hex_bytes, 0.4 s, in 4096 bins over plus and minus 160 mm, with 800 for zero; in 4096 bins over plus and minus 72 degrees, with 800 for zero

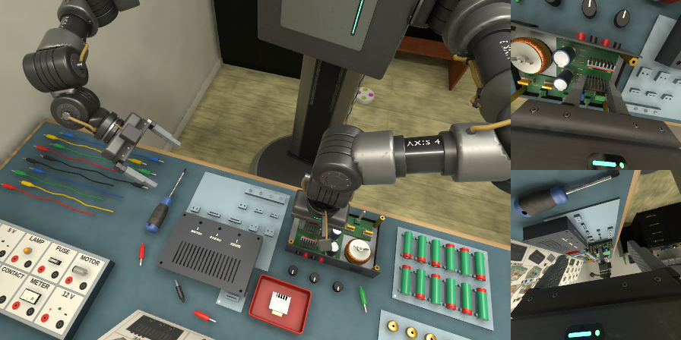R -226 578 379, 73 64 -24, 32 0 95, 110. L 126 665 251, 0 100 0, -95 0 31, 39. Base. Camera 719, -1 85 53, 100 2 0

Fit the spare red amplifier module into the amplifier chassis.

80080080080080080000580380883A800800800BC4800800800
